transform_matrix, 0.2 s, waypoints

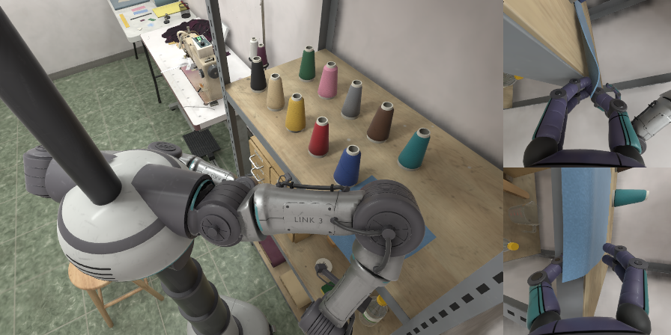R 78 -438 3, 86 -39 -32, 29 -14 95, 35, tips 0 -24 96, 8 22 97, -8 22 97. L 183 -316 1, -4 -99 -10, -37 -7 93, 0, tips 0 3 97, 8 -2 97, -8 -1 97. Camera -204 -333 613, 59 25 -77, 30 -95 -8
right matrix: 0.417 0.295 0.860 0.078 0.909 -0.136 -0.394 -0.438 0.001 0.946 -0.325 0.003; gripper: 0.035; thumb: 0.000 -0.024 0.096; index: 0.008 0.022 0.097; middle: -0.008 0.022 0.097
left matrix: 0.929 -0.368 -0.042 0.183 -0.074 -0.074 -0.994 -0.316 0.363 0.927 -0.096 0.001; gripper: 0.000; thumb: 0.000 0.003 0.097; index: 0.008 -0.002 0.097; middle: -0.008 -0.001 0.097

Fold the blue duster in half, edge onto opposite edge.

right matrix: 0.416 0.294 0.860 0.075 0.909 -0.135 -0.394 -0.434 0.001 0.946 -0.324 0.012; gripper: 0.034; thumb: 0.000 -0.023 0.097; index: 0.008 0.023 0.097
left matrix: 0.929 -0.368 -0.042 0.183 -0.075 -0.074 -0.994 -0.316 0.363 0.927 -0.096 0.001; thumb: 0.000 -0.016 0.085; index: 0.008 0.013 0.088; middle: -0.008 0.012 0.089
